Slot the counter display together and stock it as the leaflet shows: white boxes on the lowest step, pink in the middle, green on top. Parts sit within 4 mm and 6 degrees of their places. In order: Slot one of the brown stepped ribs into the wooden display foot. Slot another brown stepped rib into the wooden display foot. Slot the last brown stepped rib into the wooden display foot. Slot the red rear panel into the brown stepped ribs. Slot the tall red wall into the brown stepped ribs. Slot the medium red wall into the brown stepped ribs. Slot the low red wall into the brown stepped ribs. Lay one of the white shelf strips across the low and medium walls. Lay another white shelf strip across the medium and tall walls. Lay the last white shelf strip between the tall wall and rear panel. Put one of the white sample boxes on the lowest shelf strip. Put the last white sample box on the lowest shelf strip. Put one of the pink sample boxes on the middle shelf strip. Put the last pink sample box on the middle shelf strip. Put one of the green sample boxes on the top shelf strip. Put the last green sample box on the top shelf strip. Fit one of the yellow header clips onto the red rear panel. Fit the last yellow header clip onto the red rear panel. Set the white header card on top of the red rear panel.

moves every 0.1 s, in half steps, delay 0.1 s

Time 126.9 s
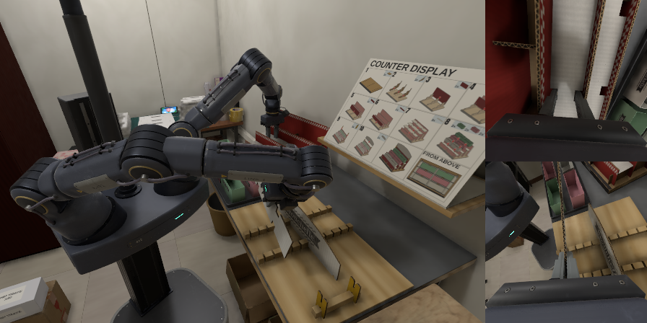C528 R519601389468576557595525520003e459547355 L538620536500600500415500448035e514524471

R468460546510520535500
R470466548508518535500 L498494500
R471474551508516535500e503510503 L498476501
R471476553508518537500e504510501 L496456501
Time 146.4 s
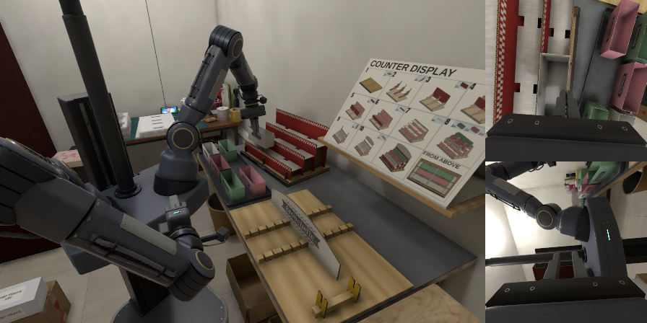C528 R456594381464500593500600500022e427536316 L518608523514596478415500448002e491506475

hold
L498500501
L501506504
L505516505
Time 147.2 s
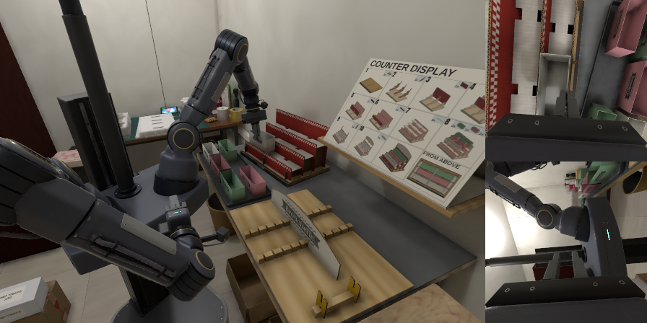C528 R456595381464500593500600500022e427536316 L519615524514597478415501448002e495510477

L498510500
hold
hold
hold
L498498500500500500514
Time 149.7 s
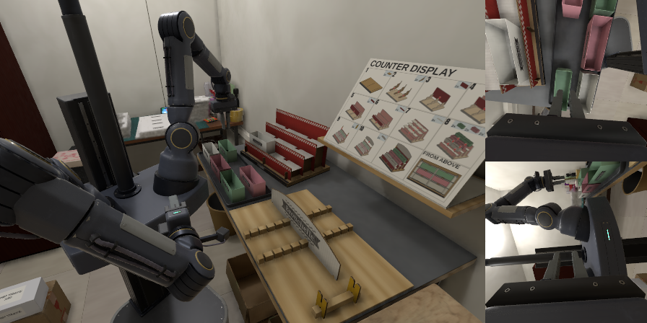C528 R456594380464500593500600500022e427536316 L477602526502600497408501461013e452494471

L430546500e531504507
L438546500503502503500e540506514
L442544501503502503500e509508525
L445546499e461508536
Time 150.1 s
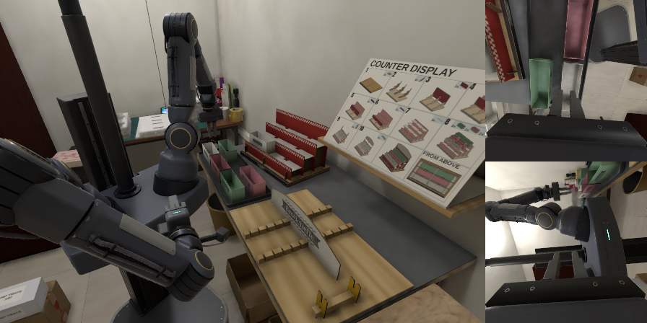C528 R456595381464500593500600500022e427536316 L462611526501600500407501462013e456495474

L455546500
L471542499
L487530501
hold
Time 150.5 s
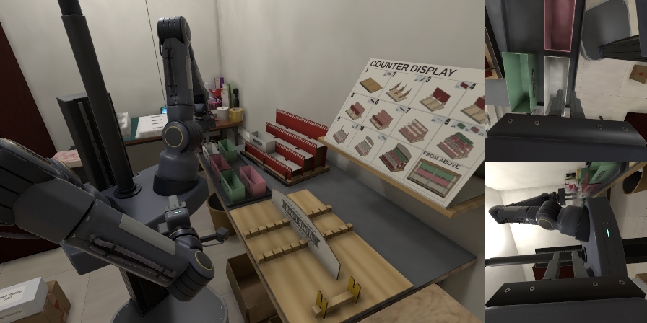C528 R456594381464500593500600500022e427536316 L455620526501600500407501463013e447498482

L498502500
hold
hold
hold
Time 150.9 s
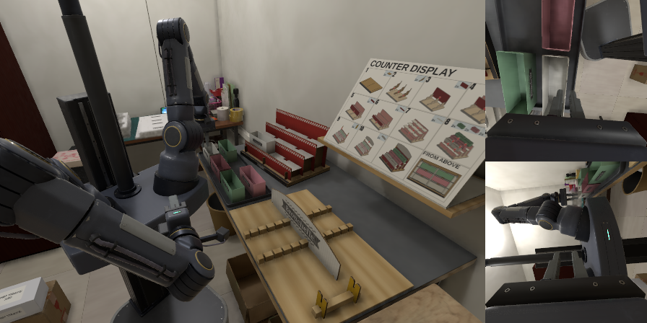C528 R456594381464500593500600500022e427536316 L455621526501600500407501463013e447498482

hold
L500500502
hold
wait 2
L498516501
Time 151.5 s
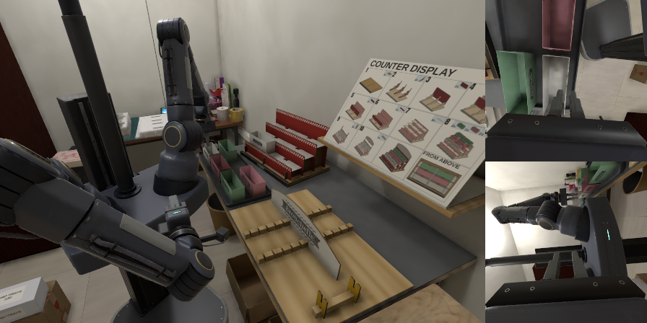C528 R456594381464500593500600500022e427536316 L455622526501600500407501463013e447498483

L497534503
L498542501
L498538501
L498522500
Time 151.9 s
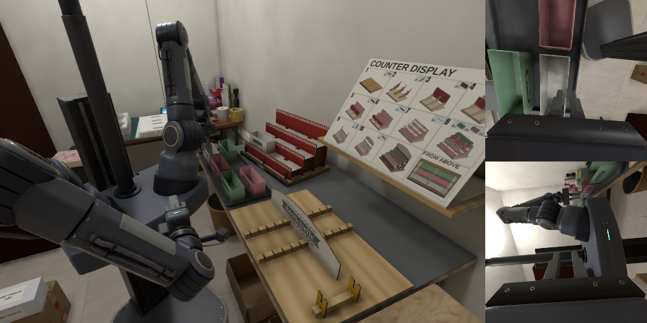C528 R456594381464500593500600500022e427536316 L455628526501600500407501463013e443502490

L498508500
hold
L498498500500500500487
hold
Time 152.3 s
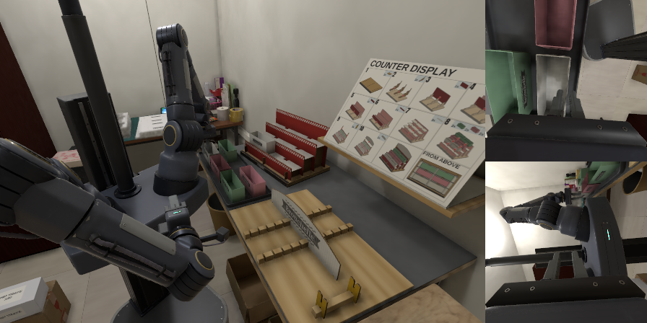C528 R456594381464500593500600500022e427536316 L455630526501600500407501463013e443502491

hold
hold
hold
hold
hold
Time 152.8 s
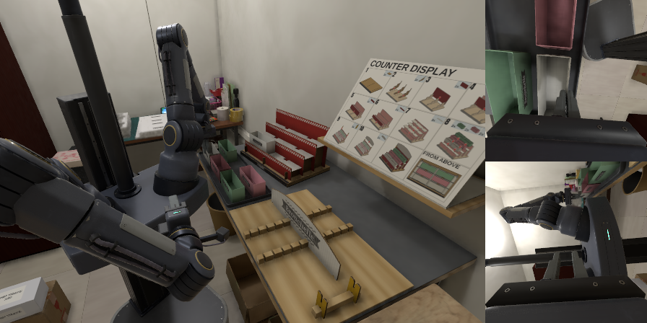C528 R456594381464500593500600500022e427536316 L455630526501600500407501463002e443502491

hold
L498476501
L500452502e521476454
L500438500e539470439
L503434497500500500500e558472436
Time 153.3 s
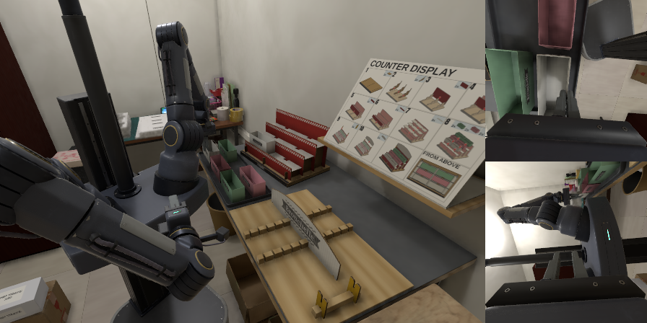C528 R456594381464500593500600500022e427536316 L455624526500600500407501463002e447498483

L502434499e588480435
L506448493496500499500e552488453
L508460494e469490468
L507462498500500498500e429488471
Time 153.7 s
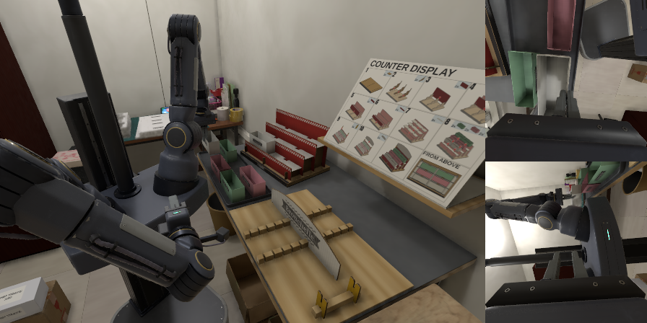C528 R457595380464500593500600500022e427536316 L457612525500600499407500463002e455495473

L504462499e443492470
L507464496e461494472
L507466496e467496476
L510464494500498500500
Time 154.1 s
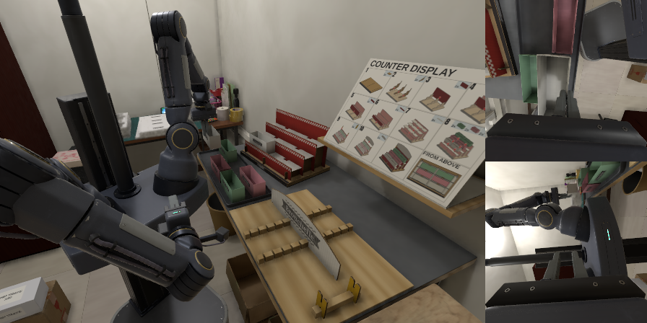C528 R456594381464500593500600500022e427536316 L458605525501600500407501463002e445494467

L524442487
L542416481498496500500
L560412471498494500500
L576428465498494500500
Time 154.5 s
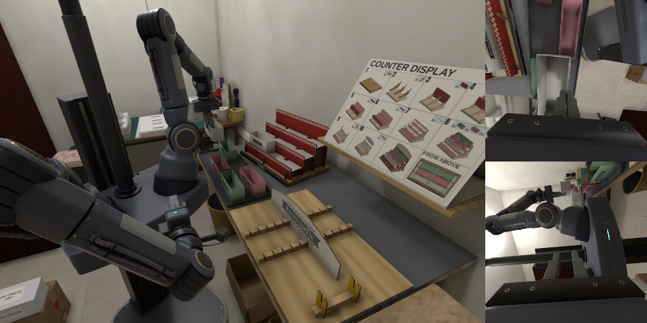C528 R456594381464500593500600500022e427536316 L464591522500600501408501460002e437493458

L588448457498494500500
L597462453499492498500
L602476452499490498500
L605488455497490497500
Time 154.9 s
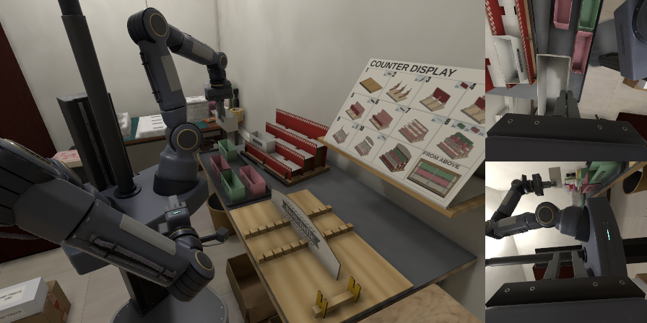C528 R456595380464500593500600500022e427536316 L483581513501600501410501456002e437493457

L606496453498490500500e544496523
L604498453500490500500e548498522
L607498449e551500527
L604502451
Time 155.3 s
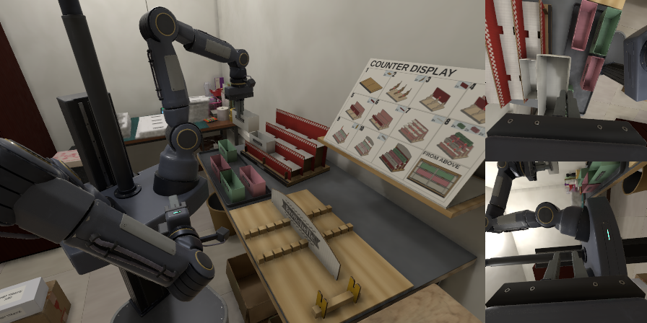C528 R456595380464500593500600500022e427536316 L505580503500600500414500449002e446493463

L601514456
L599530458500498498500
L590552460
L576570465
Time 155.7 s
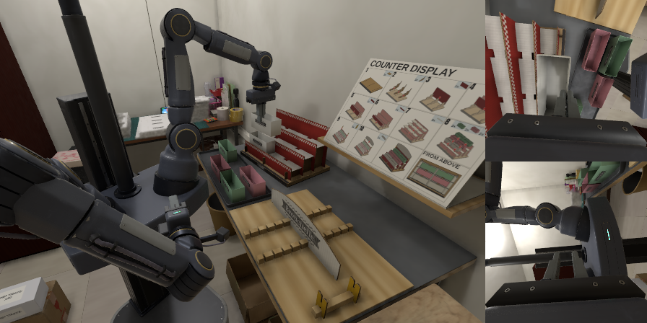C528 R456594381464500593500600500022e427536316 L526584494500600501414500448002e461495470

L553586476
L532596485
L514584493
L502560499
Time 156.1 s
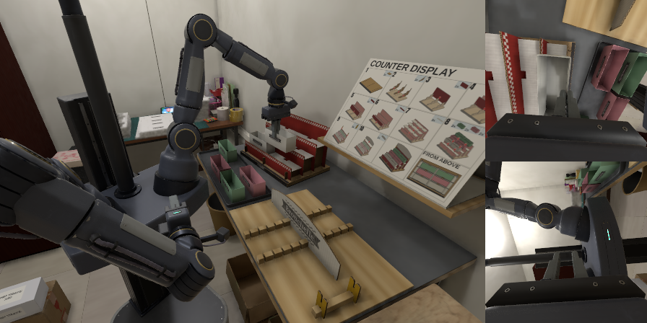C528 R456595381464500593500600500022e427536316 L537602489500600500414500448002e475499474

L496530501
L494512501
hold
hold
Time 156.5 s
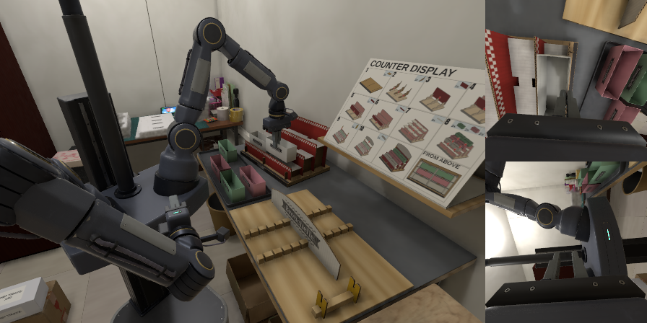C528 R456594381464500593500600500022e427536316 L537608489501600501414501448002e477500475

L505506505
L511516507
L511528507
L505532503
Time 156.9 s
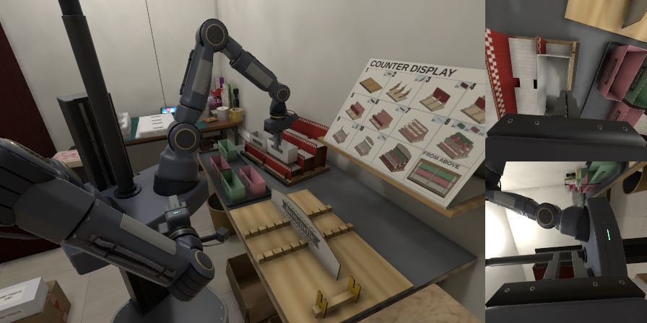C528 R456595381464500593500600500022e427536316 L539611490500600501414501448002e481502476

L500528502
L498518500
L498508500
hold
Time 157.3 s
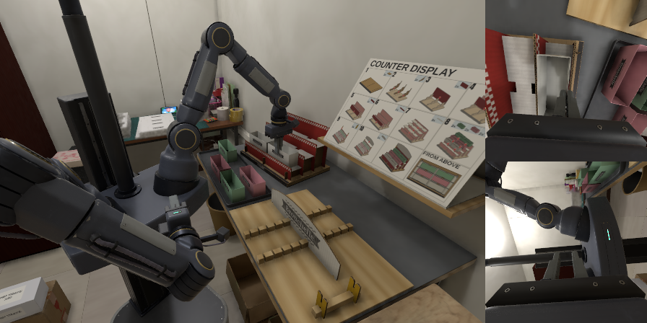C528 R456595381464500593500600500022e427536316 L539616490500600501414501448002e484503477

hold
hold
L496498499500500500514
L496498499500500500511
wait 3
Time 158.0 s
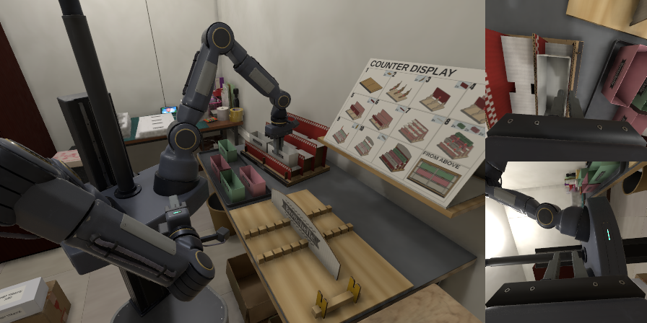C528 R456595381464500593500600500022e427536316 L539616490500600501414501448013e484503477

hold
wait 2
L498478500
L498456500
L496440491502500500500
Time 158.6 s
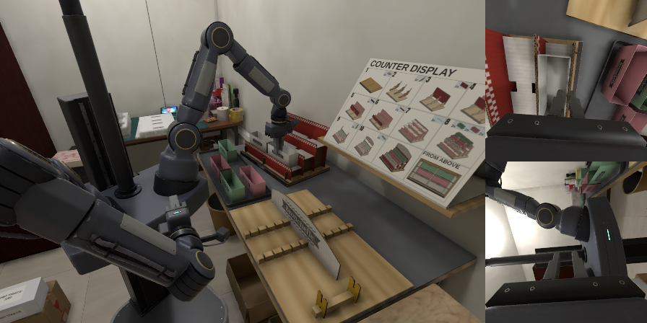C528 R456595381464500593500600500022e427536316 L540612490501600501414501448013e481502476

L494440480503500503500
L495444462511502507500
L495456445516504510500
L488474429521506513500
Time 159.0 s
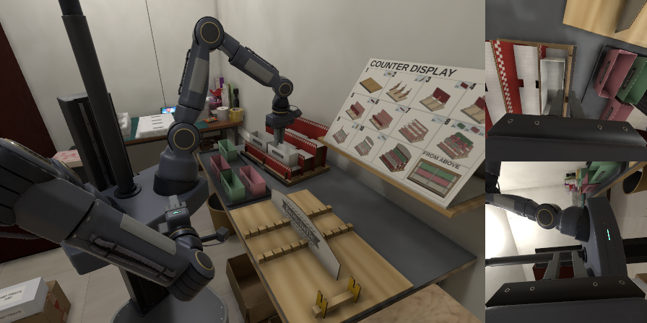C528 R456594381464500593500600500022e427536316 L539601483496600507414501450013e476499474

L478496427523506514500
L460516425524508512500
L443528427519508509500
L426536433511510505500
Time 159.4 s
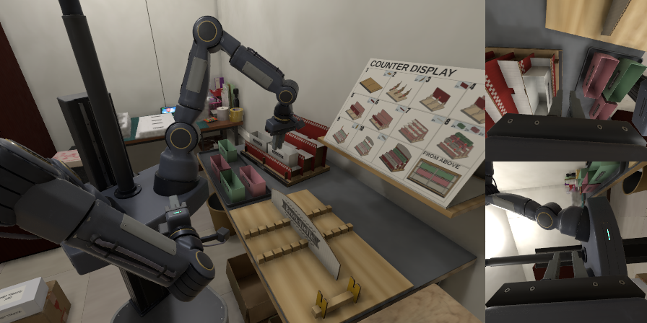C528 R456595381464500593500600500022e427536316 L532603468489597523411501454013e478500472

L419540442503510503500
L414542449500510502500
L415542451498508500500
L425540462496506499500
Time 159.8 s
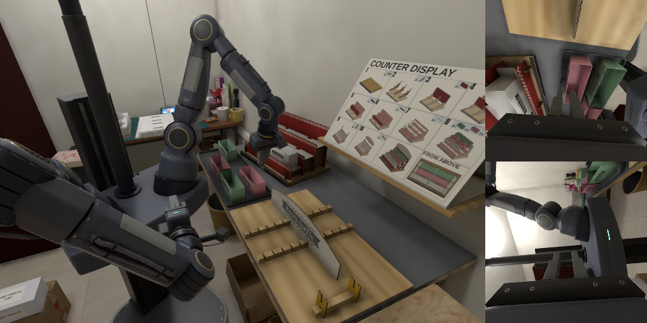C528 R456594381464500593500600500022e427536316 L515612456490596526408501460013e476499472

L441536472496504499500
L464532485
L484530496498502501500
L496520501
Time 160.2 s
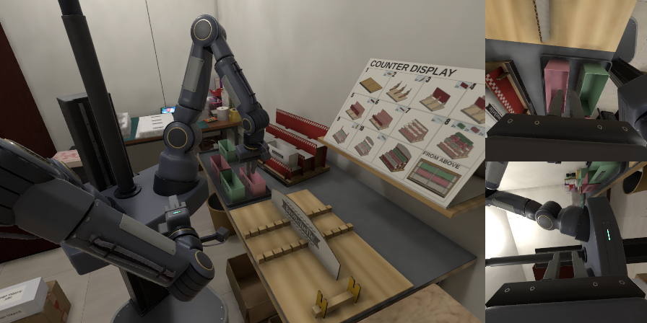C528 R456595380464500593500600500022e427536316 L507619453491596525407501462013e479500471

hold
hold
hold
L498520501
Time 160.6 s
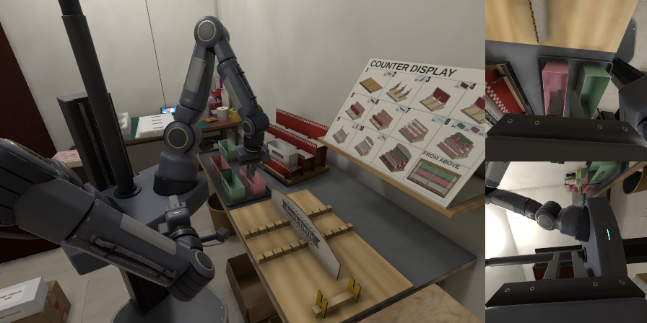C528 R456595381464500593500600500022e427536316 L507620453490597524407500463013e480500471

L500542502e550520498
L498552501e559526495
L498540500500500498500e547522495
L496522499
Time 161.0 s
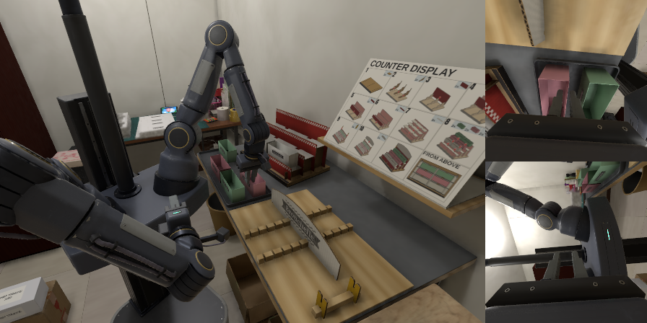C528 R456595381464500593500600500022e427536316 L508629453491597524407500463013e490504470

hold
hold
L498498501500500500487
hold
hold
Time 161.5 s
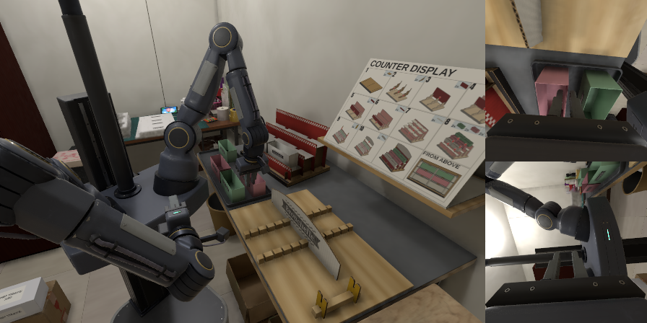C528 R456595381464500593500600500022e427536316 L507630453491597524407501463013e491505470

hold
hold
hold
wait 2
L498480500
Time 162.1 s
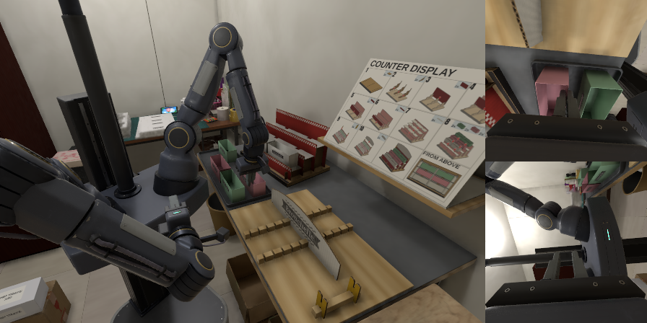C528 R456595381464500593500600500022e427536316 L507630453491597524407501463002e491505470

L500460498
L510446500504496501500
L522444503511492505500
L541436510517488508500
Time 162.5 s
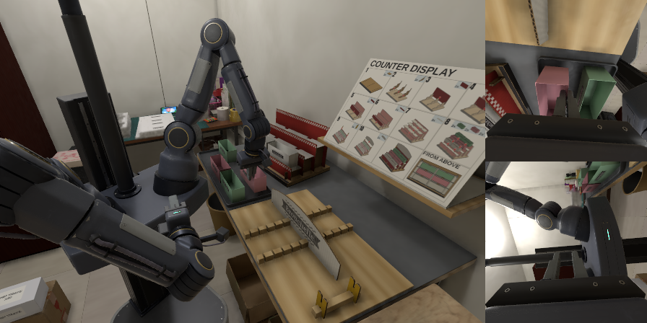C528 R456594381464500593500600500022e427536316 L510621453489596527408501460002e484501471

L555424517519488509500
L565416528519488509500
L567414537515488508500
L567418547509490504500
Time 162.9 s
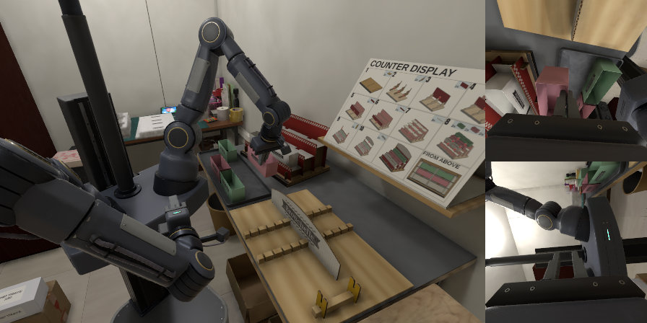C528 R456595380464500593500600500022e427536316 L522605458481591537412500453002e484501470

L567422557504494501500
L567430563499496498500
L570438568495498497500
L571450574491500494500
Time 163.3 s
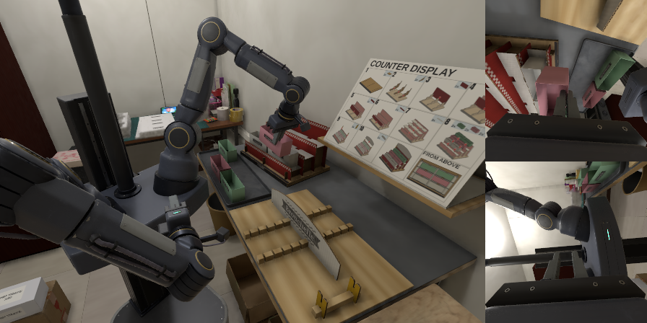C528 R456594381464500593500600500022e427536316 L537590470479591535414500449002e482501472

L572464579490500491500
L566492575488500491500
L558518567488500491500
L547540554490498491500
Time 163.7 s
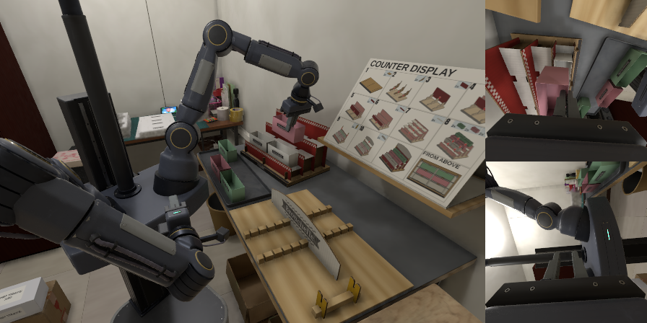C528 R456595381464500593500600500022e427536316 L551588485484595527414500449002e487504473

L536552539492498492500
L518550521
L504540507499500498500
L498520500
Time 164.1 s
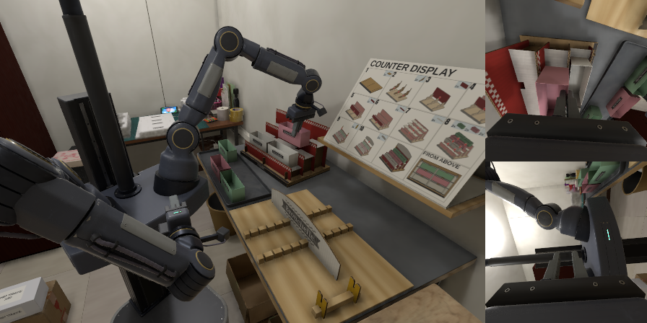C528 R456595381464500593500600500022e427536316 L556597491487596523414501448002e493507475

L496508499
hold
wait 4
L496496499
hold
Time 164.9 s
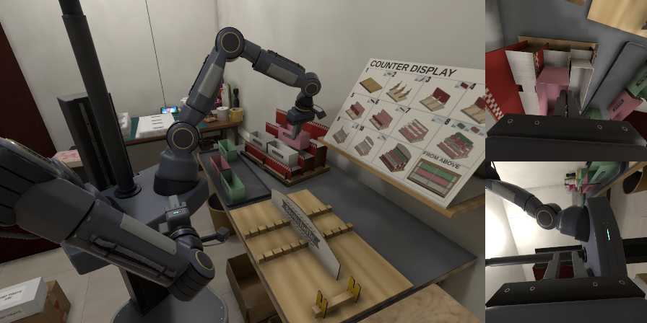C528 R456595381464500593500600500022e427536316 L556599491487596523414501448002e493507475

hold
hold
L504510501
L507520504
L505530503e518516510
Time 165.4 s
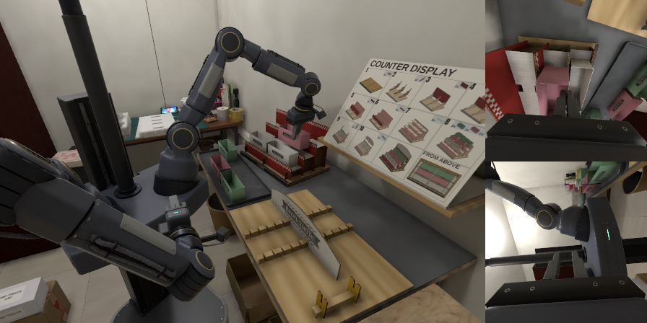C528 R456594381464500593500600500022e427536316 L557600491487596523414501448002e495509475

L500530502
L496526501
L496516501
L498508500
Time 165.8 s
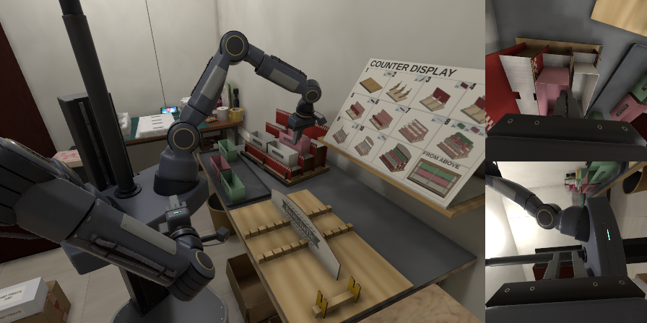C528 R456594381464500593500600500022e427536316 L557606491487596523414501449002e497510477

L498502500
hold
hold
L496498501500500500515
L496498501500500500511
